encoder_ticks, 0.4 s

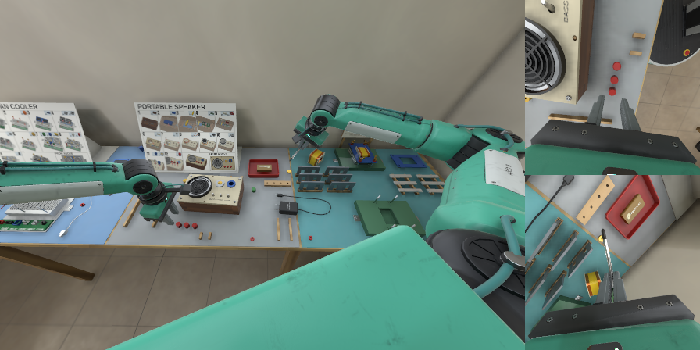R joints 73 67 -75 113 67 -77 104, 596 -371 156, 38 -3 -92, 79 54 31, 5. L joints 105 36 -126 115 91 -61 -39, 501 162 71, 0 0 -100, -91 42 0, 30. Torso joints 626. Base. Head -20 49. Camera 129 -28 612, 62 -23 -75, -34 -94 0
2881,2814,1195,3336,2805,1169,3237,5,3246,2455,619,3357,3079,1357,1599,30,626,0,0,2048,1819,2602

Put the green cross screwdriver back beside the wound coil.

2847,2792,1226,3237,2789,1158,3505,0,3242,2453,618,3354,3075,1360,1601,30,626,0,0,2048,1818,2602
